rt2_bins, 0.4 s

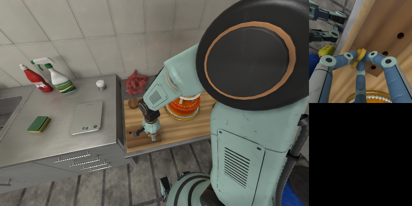R 291 155 87, -8 0 -100, 100 -1 -8, 7, tips 0 -15 147, 9 6 146, -7 4 147. Base. Camera 46 194 686, 60 -13 -79, -21 -98 0

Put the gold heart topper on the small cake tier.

0 129 129 137 128 128 128 255 128 134 125 122 125 124 134 124 123 128 128 128
